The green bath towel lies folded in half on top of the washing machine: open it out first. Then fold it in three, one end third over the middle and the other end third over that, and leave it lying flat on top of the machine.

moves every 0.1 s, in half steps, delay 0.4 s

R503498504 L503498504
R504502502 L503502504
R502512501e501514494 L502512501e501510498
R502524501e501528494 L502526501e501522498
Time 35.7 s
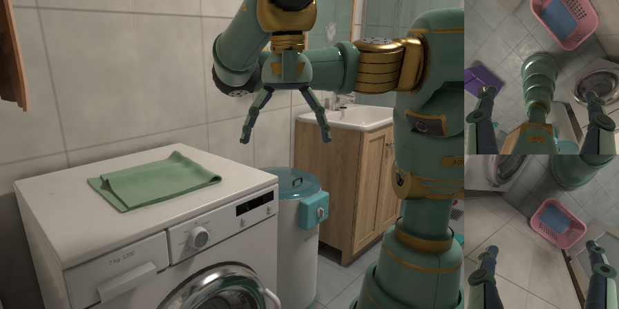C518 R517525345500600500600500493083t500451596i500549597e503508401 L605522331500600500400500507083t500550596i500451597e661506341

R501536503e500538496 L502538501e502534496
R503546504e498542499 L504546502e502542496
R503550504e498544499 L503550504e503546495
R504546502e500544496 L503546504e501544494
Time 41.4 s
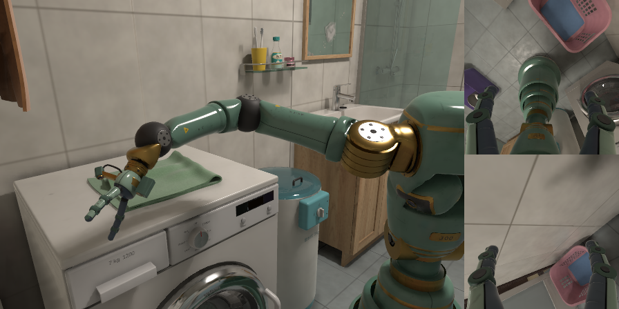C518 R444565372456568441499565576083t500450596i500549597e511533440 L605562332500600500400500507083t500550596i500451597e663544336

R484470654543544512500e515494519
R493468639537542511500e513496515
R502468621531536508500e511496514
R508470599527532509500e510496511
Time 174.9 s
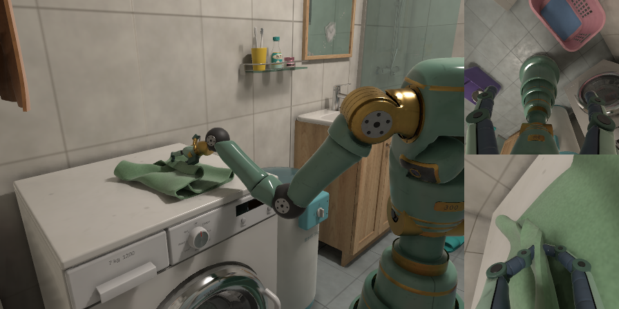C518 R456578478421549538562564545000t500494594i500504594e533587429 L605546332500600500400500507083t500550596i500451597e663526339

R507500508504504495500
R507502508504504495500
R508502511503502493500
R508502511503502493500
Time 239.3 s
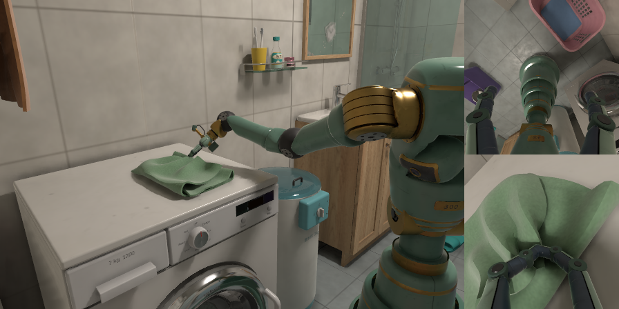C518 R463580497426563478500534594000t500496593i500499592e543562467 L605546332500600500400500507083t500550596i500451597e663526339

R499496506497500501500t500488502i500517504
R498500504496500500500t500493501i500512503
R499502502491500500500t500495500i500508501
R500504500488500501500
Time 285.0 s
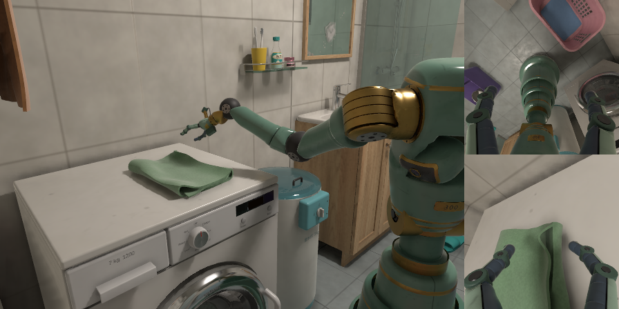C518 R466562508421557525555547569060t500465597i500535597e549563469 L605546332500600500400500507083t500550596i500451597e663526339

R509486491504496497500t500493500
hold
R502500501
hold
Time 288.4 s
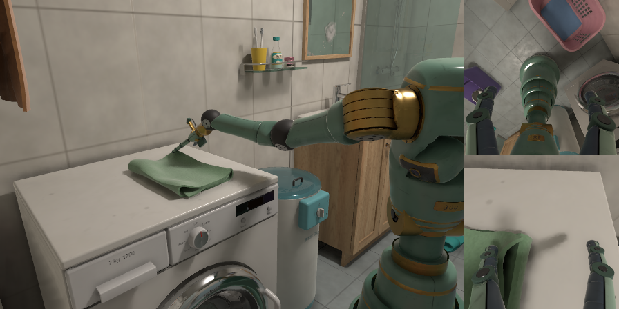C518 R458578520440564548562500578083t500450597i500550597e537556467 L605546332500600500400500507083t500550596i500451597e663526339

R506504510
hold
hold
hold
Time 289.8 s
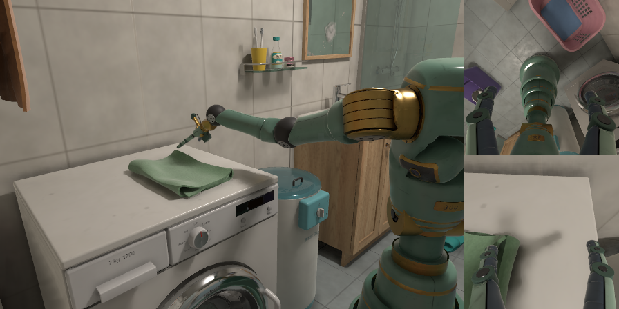C518 R462572523440564548562500578083t500450597i500550597e540554469 L605546332500600500400500507083t500550596i500451597e663526339

R523452484493496505500
R524452483494498504500
R525456481492498503500
R526462483492496503500
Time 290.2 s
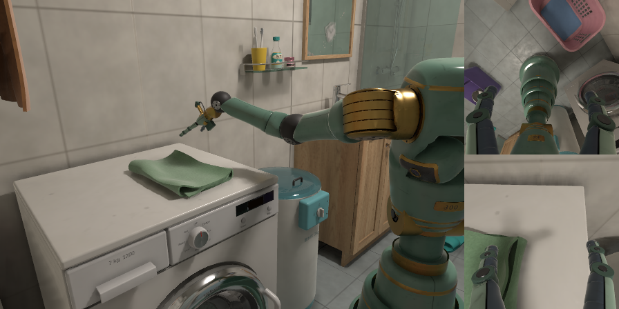C518 R466562520437564543561506579083t500450597i500550597e545553472 L605546332500600500400500507083t500550596i500451597e663526339

R521470488495496502500
R518478491495498502500
R512486494
hold
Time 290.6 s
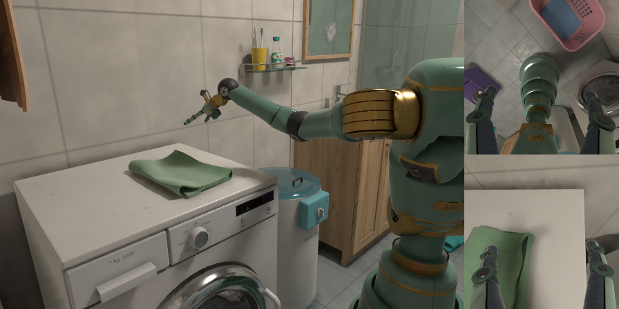C518 R471553516434565539559512580083t500450597i500550597e550551474 L605546332500600500400500507083t500550596i500451597e663526339

hold
hold
hold
hold
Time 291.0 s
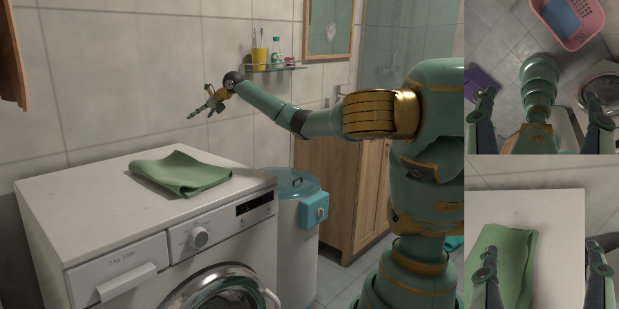C518 R473550514433565537558514580083t500450597i500550597e552551475 L605546332500600500400500507083t500550596i500451597e663526339

hold
hold
hold
hold
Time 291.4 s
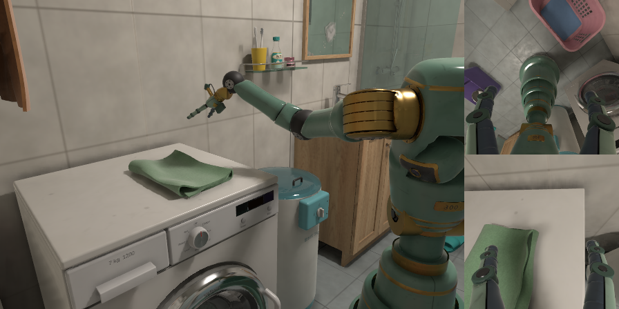C518 R473550514434565537558514580083t500450597i500550597e552551475 L605546332500600500400500507083t500550596i500451597e663526339

hold
hold
hold
hold
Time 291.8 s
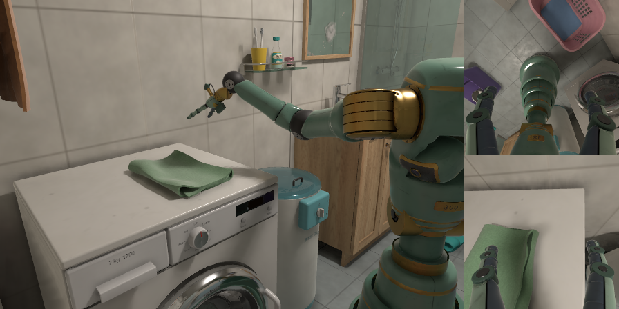C518 R473550514434565537558514580083t500450597i500550597e552551475 L605546332500600500400500507083t500550596i500451597e663526339

done
